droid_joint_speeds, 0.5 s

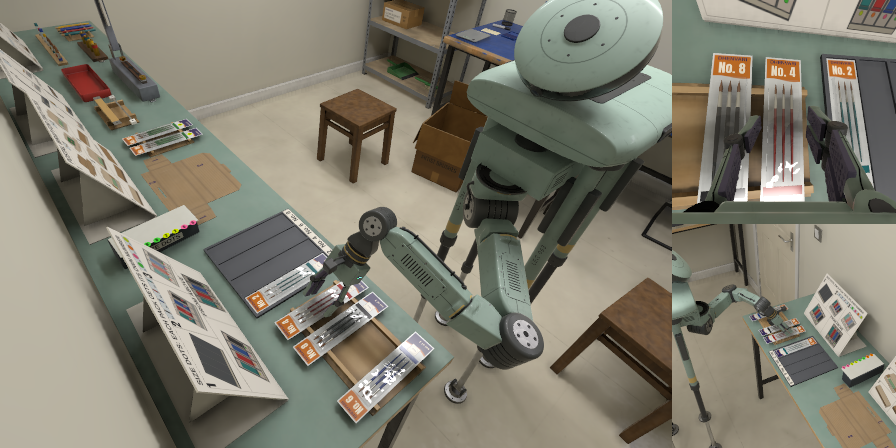R joints -51 81 73 132 -65 -96 103, 695 -96 52, 52 -10 -85, 2 -99 13, 58. Torso joints 621. Base. Camera 1041 337 851, -47 -54 -70, -79 61 6

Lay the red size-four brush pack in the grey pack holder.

[-0.01, -0.02, 0.03, 0.01, 0.03, 0.01, 0.00, 0.71, 0.000, 0.000, 0.000, 0.000]
